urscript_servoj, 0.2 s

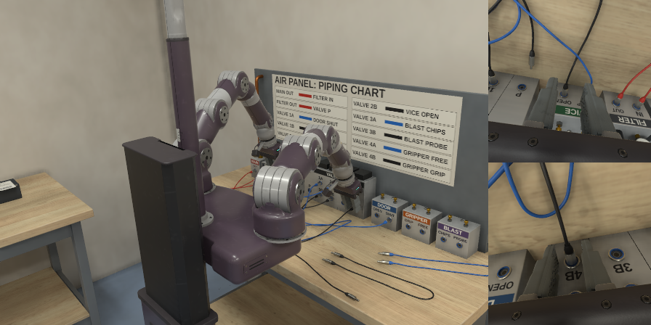R joints -24 76 6 46 -14 34 35, 641 41 48, 34 0 -94, 1 100 0, 32. L joints 22 51 3 85 11 28 -30, 561 368 134, 25 0 -97, -1 100 0, 32. Torso joints 796. Base. Camera -620 -929 802, 58 74 -34, 77 -63 -6
servoj([-0.4248, 1.3188, 0.1052, 0.8062, -0.2467, 0.6009, 0.6131]) # right
rq_move(169) # right
servoj([0.3798, 0.8951, 0.0480, 1.4805, 0.1951, 0.4900, -0.5314]) # left
rq_move(169) # left
set_torso([0.796])
set_base([0.000, 0.000, 0.0000])

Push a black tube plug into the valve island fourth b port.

servoj([-0.4301, 1.2422, 0.1410, 0.8790, -0.2619, 0.5708, 0.6360]) # right
servoj([0.3356, 0.8370, 0.0871, 1.5890, 0.0611, 0.3741, -0.1621]) # left
set_base([0.000, 0.000, 0.0001])
